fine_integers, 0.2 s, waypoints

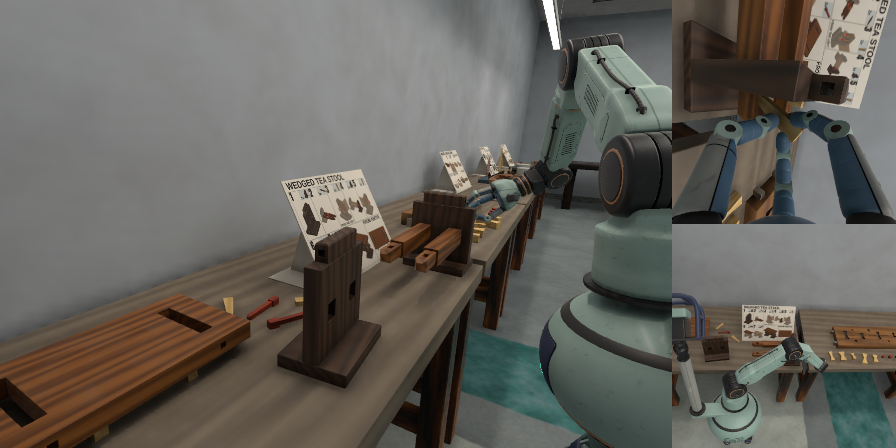R 330 -467 170, 80 30 -52, 59 -33 73, 17, tips 0 -15 147, 15 8 147, -15 8 147. Base. Camera 82 691 399, 51 -83 -25, -85 -53 4
32957,-46733,17023,19148,15822,13235,1674,0,-1531,14661,1500,805,14705,-1494,764,14698,0,0,0

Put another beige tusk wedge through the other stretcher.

33052,-46688,16942,19143,15825,13223,1664,0,-1494,14676,-1703,307,12904,1604,363,12998,11,10,0
